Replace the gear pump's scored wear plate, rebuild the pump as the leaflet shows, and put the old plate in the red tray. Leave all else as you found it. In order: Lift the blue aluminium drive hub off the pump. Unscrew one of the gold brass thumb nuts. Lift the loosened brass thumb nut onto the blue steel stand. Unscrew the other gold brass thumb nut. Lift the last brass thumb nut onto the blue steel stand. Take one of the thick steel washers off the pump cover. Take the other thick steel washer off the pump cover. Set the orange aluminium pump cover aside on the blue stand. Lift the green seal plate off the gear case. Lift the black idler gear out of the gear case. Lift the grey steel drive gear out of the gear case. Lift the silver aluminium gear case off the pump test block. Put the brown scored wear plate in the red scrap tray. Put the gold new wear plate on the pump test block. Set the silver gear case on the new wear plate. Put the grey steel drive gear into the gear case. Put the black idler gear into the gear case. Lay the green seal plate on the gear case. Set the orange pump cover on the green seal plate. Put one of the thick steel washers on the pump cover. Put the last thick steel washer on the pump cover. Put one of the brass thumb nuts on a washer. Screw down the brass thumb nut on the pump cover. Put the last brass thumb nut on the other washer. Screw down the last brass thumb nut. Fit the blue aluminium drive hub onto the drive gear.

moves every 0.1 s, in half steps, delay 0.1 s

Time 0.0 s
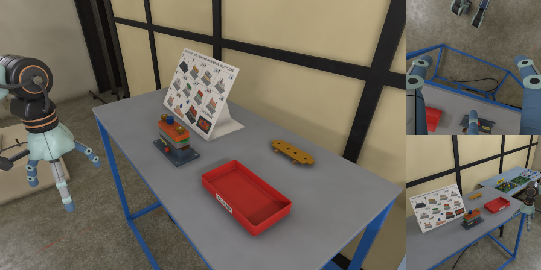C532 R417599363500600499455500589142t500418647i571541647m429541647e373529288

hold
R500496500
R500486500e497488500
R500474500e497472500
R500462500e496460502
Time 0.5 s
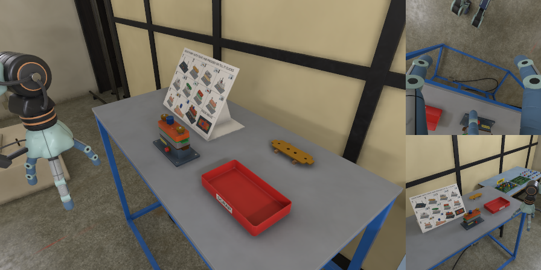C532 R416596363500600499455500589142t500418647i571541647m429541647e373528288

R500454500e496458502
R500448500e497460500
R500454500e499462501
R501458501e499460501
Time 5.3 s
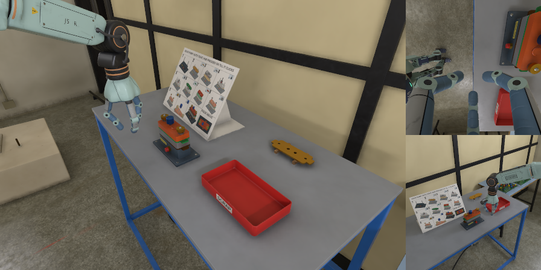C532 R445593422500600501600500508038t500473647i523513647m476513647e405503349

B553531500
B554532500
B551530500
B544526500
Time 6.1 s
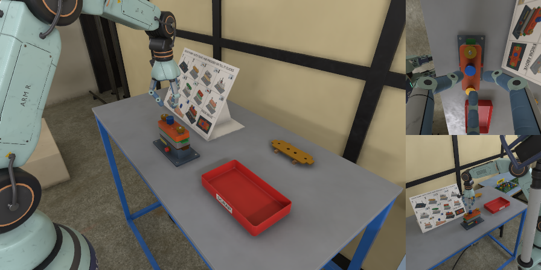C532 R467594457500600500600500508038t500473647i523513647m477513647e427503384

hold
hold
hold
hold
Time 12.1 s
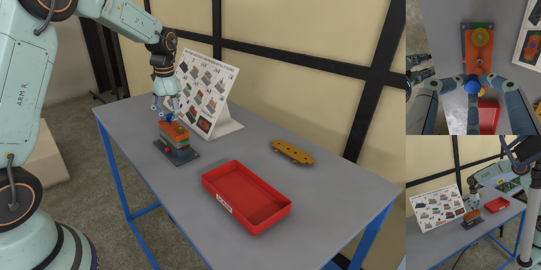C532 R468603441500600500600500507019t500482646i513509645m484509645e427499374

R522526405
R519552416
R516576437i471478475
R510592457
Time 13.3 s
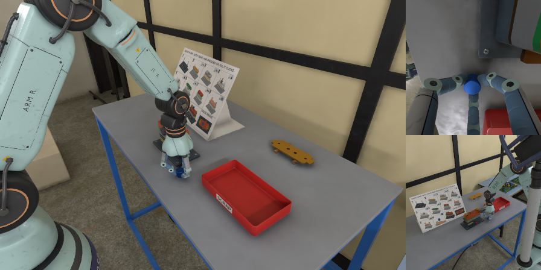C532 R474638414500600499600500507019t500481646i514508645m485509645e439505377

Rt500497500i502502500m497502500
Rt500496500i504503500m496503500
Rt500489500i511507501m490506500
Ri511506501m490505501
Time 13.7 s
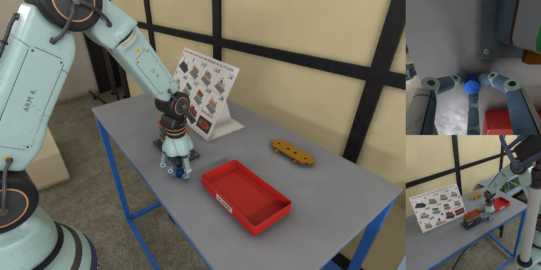C532 R475638414500600499600500507028t500476646i517511645m481511646e439505377

Rt500494500i508504501m493504501
hold
Rm499500500
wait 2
R500486500
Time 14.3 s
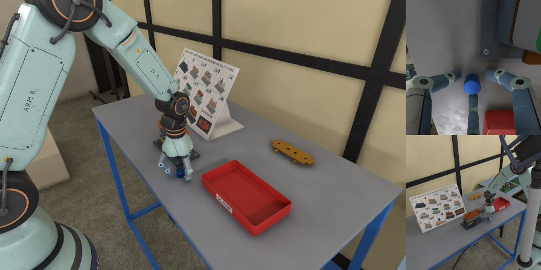C532 R475638414500600499600500507046t500468646i527516646m473516646e439505377

R500470500t500504500i496498500m504498500
R499450501
R497434506500502500500t500504500
R492420517500516500500i496498499m504498499
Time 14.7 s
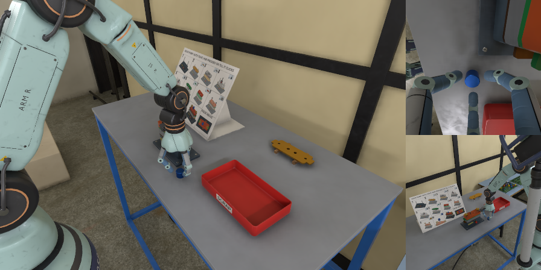C532 R474630414500600499600500507040t500472646i524514646m476514646e434501372

R491412530499530501500t500509497i488493495m512493495
R487408543499540501500t500504499i495497498m505497498
R483410553501548501500t500499501i503501502m497501502
R479432568501562501500i507504503m493504503
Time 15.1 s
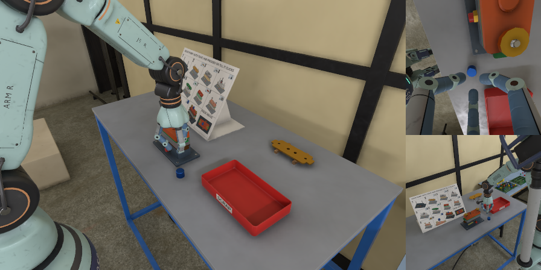C532 R472611422500600499599500483024t500478645i516510644m483510644e426496368

R475458581501576501500m495503502
R474480591500584500500
R472492593500586500500
R469496593501584501500
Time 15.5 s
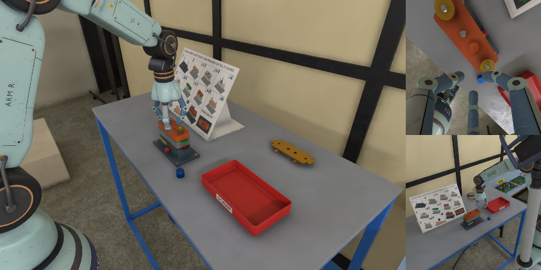C532 R468602437500600499579499439036t500474647i523513646m477513646e426498373

R471496591501584501500
R475500584501580501500
R479508571503572500500
R484522548501548499500
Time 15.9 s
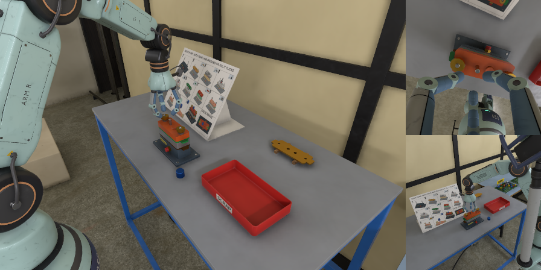C532 R461602458500600499523499403036t500474647i523513646m477513646e427505387

R492534526500522500500
R496536510
R499530501
R500518500
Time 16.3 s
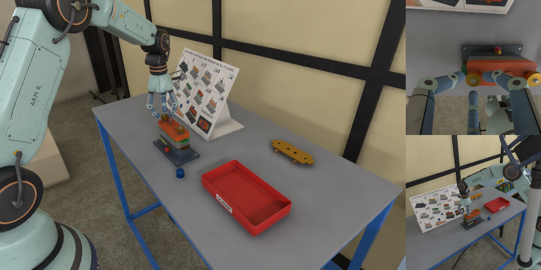C532 R459609463500600499507499400036t500474647i523513646m477513646e427509392

Rt500506500i495497500m505497500
Rt500504499i498499499m502499499
Rt500509497i489494496m511494496
Rt500505500i496498500m504498500
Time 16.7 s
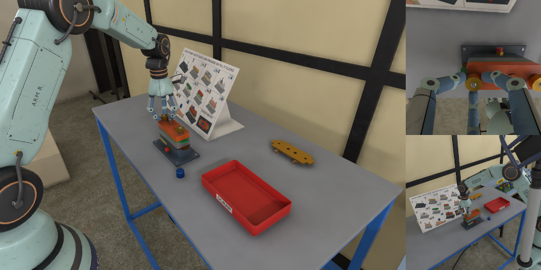C532 R459610463500600499507499400029t500478646i520512646m480511646e428509392

Rt500500501i498499501m498501501
Rt500504498i494496497m507496497
Rt500512493i484491491m517490490
Rt500513493i484490490m518489490
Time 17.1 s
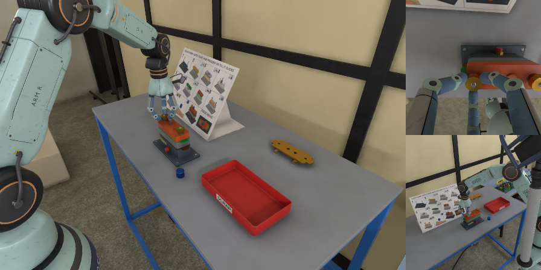C532 R459610463500600499507499400026t500480646i518511646m481511646e428509392

Ri485491492m517490491
Rt500511495
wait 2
R500498500501454499500
R500496500501406499500
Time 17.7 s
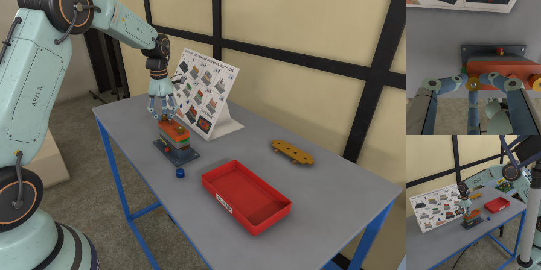C532 R459610463500600499520499402023t500481645i516510645m482510645e428509392

R500496500500386500500t500512494i485490491m518491490
R500498500500384500500t500515493i482488489m520490489
R500498500500384500500t500517492i480487487m523488487
R500498500500386500500t500517491i479486486m524487485
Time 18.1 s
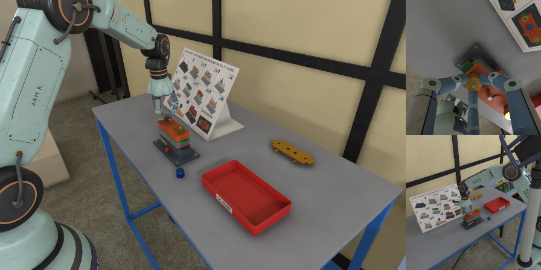C532 R459610463500600500581500442023t500481645i516510645m482510645e427509392

R501498501500384500500
R501498501500386500500
R500498500499386499500
R500498500499384499500
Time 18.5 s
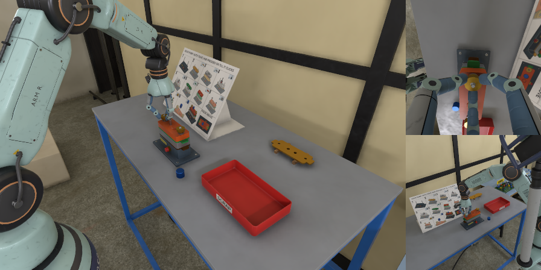C532 R459610463500600500597500523022t500481645i516510645m482509645e428509392

R500498500500386500500
R500498500500386500500
R500498500500384500500
R500498500500386500500
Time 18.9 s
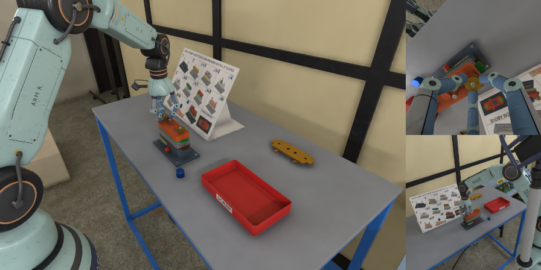C532 R459610463500600500536500593022t500481645i516510645m482509645e427509392

R500498500500386500500
R500498500499384499500
R500498500499384499500
R500498500500384500500
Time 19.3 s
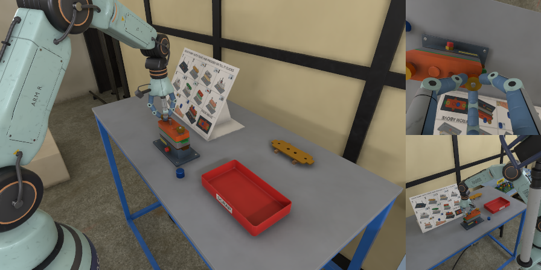C532 R459610463500600499453501588022t500481645i516510645m483509645e427509392

R501498501500384500500
R501498501500386500500
R500498500500386500500i480485486m523488486
R500498500500384500500
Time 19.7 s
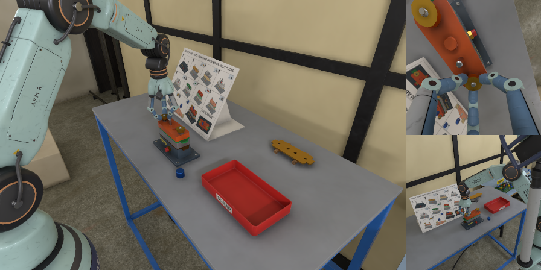C532 R459610463500600499406500533022t500481645i516510645m483509645e428509392

R501498501501384499500
R501498501501386499500
R500498500500386500500
R500498500499392499500t500513494i483489490m517490490
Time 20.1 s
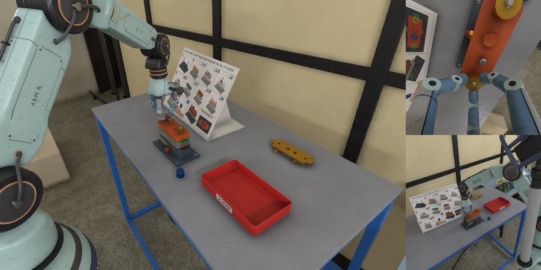C532 R459610463500600500419500441022t500481645i517509645m483510645e428509392

R501498501500432500500t500505498i494496497m506497497
Rt500499500i501500500m499501500
Rt500497500i503501500m498502500
R500500500500500500500t500496500i503501500m497502500
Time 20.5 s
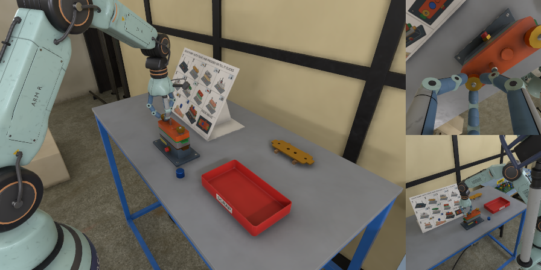C532 R459610463500600500441500420027t500479645i519511646m481512646e428509392

hold
hold
Rt500498500i502501500m498500500
Rt500497501i503502501m498501501
Rt500497501m498501501
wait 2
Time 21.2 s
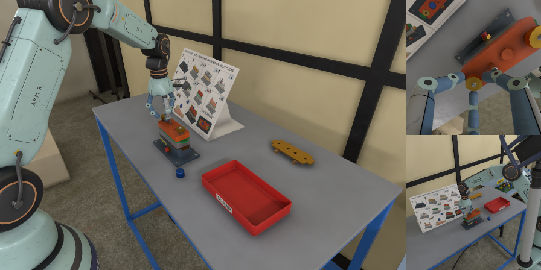C532 R459610463500600500441499420036t500474646i522513646m477513646e428509392

Rt500498500i503502500m498501500
Ri504502501
Rt500498500i504502501
hold
Ri504501501
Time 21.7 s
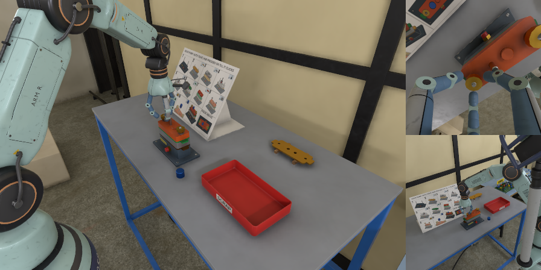C532 R459610463500600500441499420041t500471646i524514646m475514646e428509392

hold
Ri504501501
R501498499500526500500
R501494499500574500500
R500492500500608500500
R500494500500620500500i499500499
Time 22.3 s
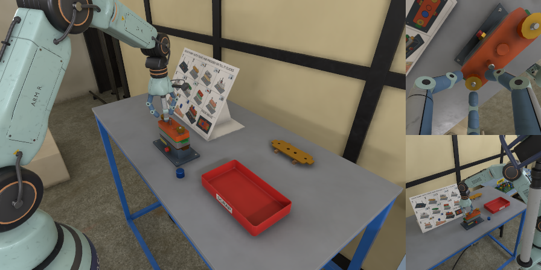C532 R459609463500600500416500446043t500471646i527515647m475514646e427509392

R500496500500620500500i498499499
R500498500500620500500
R500498500500620500500
R500500500500620500500i499500500
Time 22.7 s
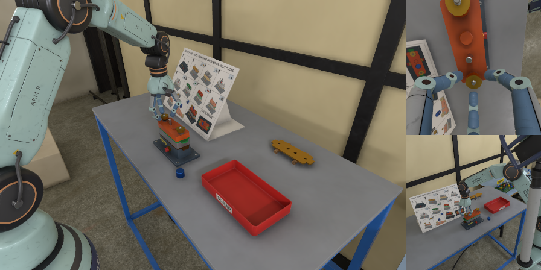C532 R459608463500600500405500532042t500471646i526515646m475514646e427508391

R500500500500620500500
R500500500500620500500
R500500500501618501500
R500500500501620501500
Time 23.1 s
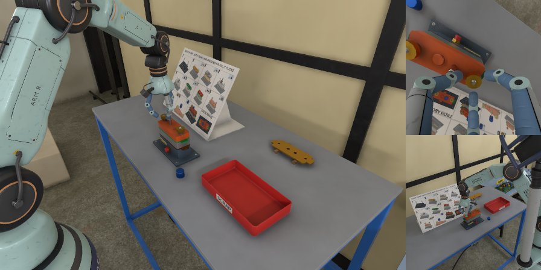C532 R459608463500600499465501594042t500471646i525515646m475514646e427508391

R500500500500620500500
R500500500500622500500
R500500500500620500500
R500500500500618500500
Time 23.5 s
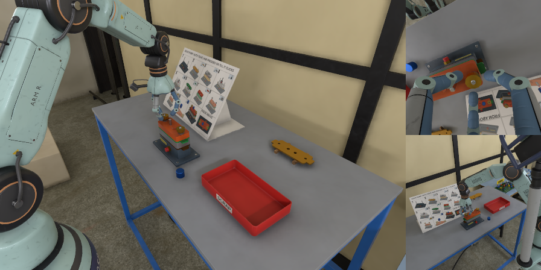C532 R459608463500600499552500586042t500471646i525515646m475514646e427508391

R500500500501620501500
R500500500501620501500
R500500500500622500500
R500500500500620500500
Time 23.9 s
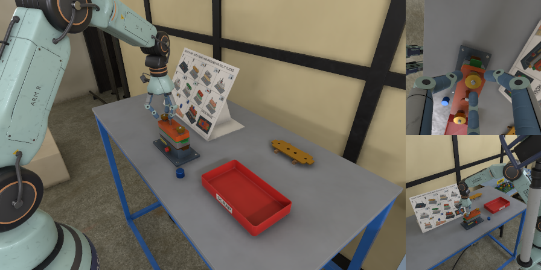C532 R459608463500600500599500513042t500471646i525515646m475514646e427508391

R500500500500620500500
R500500500500620500500
R500502500500620500500
R500502500500620500500
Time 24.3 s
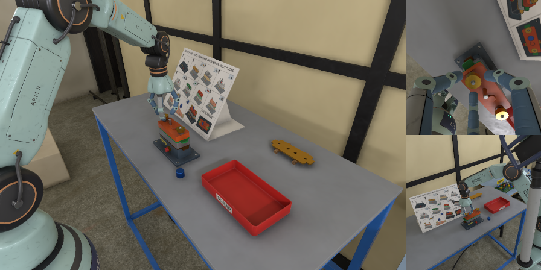C532 R459608463500600499572500430041t500471646i525515646m475514646e427508392

R500504500500618500500
R500508500501618499500
R500508500500592500500t500511500i490494500m510494500
R500504500500548500500
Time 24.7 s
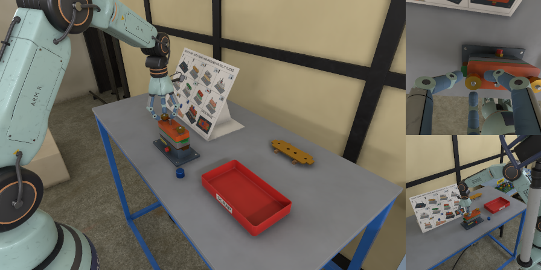C532 R459610463500600500494500400041t500471646i525515646m476514646e428509392

Rt500512500i490494500m510494500
Rt500501499i498499498m502499498
R500500500t500504497i494497496m507496495
Rt500509494i489494493m512493492
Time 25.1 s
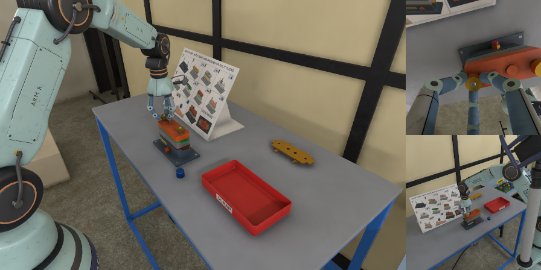C532 R459610463500600499482499402026t500479647i518510647m482511647e428509392

Rt500506497i493496497m508495496
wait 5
R500496500
hold
hold
R500498500500450500500t500507497i492495496m510493495
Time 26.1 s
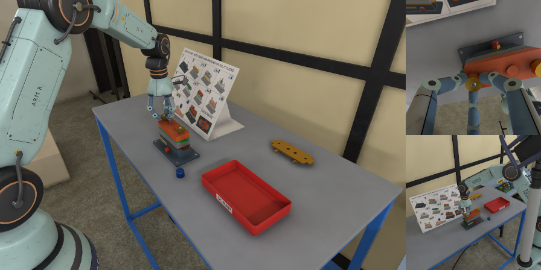C532 R459610463500600499482499402024t500480646i517510646m482510646e428509392

R500498500500400500500t500506497i493496496m508494496
R500496500500380500500t500507497i492495496m510494495
R500496500500380500500t500508496i491494495m511494494
R500496500500380500500t500509496m512494494
